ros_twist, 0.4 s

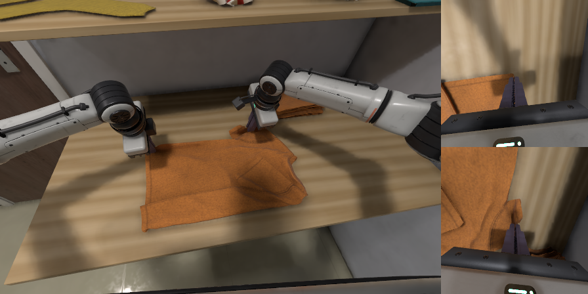R 614 -137 809, 33 6 -94, 93 16 33, 3. L 519 196 829, 33 7 -94, 93 18 33, 3. Base. Head -3 52. Camera 145 -4 1293, 62 -3 -78, -5 -100 0

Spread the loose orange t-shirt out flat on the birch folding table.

right_twist: {linear: {x: 0.003, y: 0.000, z: 0.000}, angular: {x: 0.00, y: 0.00, z: 0.00}}
right_gripper: {position: 0.000}
left_twist: {linear: {x: 0.000, y: 0.000, z: 0.000}, angular: {x: 0.00, y: 0.00, z: 0.00}}
left_gripper: {position: 0.000}
cmd_vel: {linear: {x: 0.000, y: 0.000}, angular: {z: 0.000}}
head: {pan: 0.00, tilt: 0.00}
